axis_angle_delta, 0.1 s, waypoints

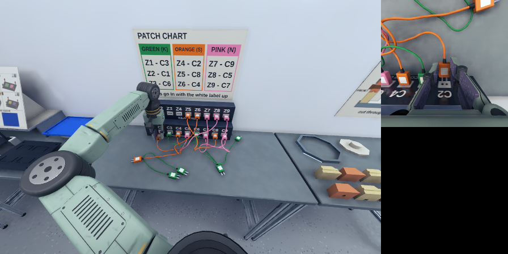R 661 335 905, 2 0 -100, -23 97 0, 24. Base. Camera 238 26 1359, 75 23 -62, 30 -95 0

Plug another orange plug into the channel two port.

position: 0.7 0.1 -0.1; rotation: -0.27 0.86 -0.43 1.1; gripper: 0.0
base: 0.0 0.0 0.0
